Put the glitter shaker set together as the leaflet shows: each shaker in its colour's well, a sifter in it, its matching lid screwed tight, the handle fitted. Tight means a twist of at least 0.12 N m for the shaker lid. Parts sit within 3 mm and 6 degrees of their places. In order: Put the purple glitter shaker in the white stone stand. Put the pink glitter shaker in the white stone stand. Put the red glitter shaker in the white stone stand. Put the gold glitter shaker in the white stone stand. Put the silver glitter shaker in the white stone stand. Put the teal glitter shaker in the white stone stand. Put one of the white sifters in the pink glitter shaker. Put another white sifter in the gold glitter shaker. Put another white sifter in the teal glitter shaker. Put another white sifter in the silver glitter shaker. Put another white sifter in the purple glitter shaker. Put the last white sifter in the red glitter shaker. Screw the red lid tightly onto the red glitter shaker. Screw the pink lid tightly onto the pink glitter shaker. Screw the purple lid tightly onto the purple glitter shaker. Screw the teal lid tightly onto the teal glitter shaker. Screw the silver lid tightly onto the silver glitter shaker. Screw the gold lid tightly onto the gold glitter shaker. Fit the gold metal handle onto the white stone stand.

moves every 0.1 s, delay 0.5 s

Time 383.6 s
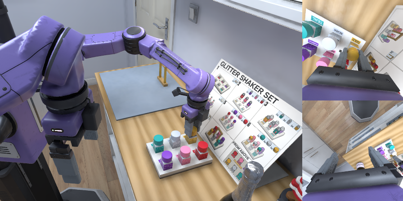C536 R470587318500600500510500600094e411555263 L543647397500600500591500541033e489583460

L500502501500578500500
L500502501500578501500
L500502501500577501500e499517499
L500502501500578500500
L500502501500578500500e499517499
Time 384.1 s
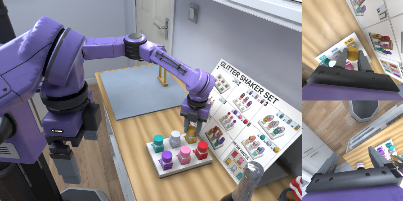C536 R470587318500600500510500600094e411555263 L543647397501600500580500441033e489590461

L500502501500578500500
L500502501500578500500e498517498
L501502501500577500500e498521495
L501502501500575500500
L501502501500561500500e498517496
